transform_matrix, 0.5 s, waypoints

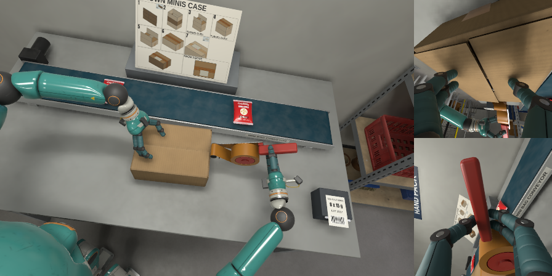R 744 -362 983, 83 55 -5, 16 -33 -93, 16, tips 0 -17 145, 12 15 145, -12 18 146. L 552 10 915, 1 -56 -83, 99 13 -8, 90, tips 0 54 145, 12 -53 147, -12 -52 147. Base. Camera 273 -286 1745, 44 16 -88, 53 -84 11
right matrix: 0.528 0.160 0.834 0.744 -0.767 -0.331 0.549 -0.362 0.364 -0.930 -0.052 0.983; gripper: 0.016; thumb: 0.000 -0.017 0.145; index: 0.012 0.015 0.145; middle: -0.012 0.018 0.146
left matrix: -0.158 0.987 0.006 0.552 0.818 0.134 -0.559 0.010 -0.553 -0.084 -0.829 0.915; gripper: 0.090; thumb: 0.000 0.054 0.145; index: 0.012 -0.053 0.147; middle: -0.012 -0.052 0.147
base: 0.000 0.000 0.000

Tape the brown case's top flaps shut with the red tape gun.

right matrix: 0.338 0.397 0.853 0.708 -0.404 -0.757 0.513 -0.289 0.850 -0.518 -0.095 1.082; gripper: 0.001; thumb: 0.000 0.010 0.131; index: 0.012 -0.007 0.135; middle: -0.012 -0.010 0.133
left matrix: -0.170 0.985 -0.005 0.553 0.821 0.139 -0.553 0.011 -0.545 -0.098 -0.833 0.906; gripper: 0.095; thumb: 0.000 0.061 0.145; index: 0.012 -0.049 0.148; middle: -0.012 -0.054 0.147
base: 0.000 0.000 0.001
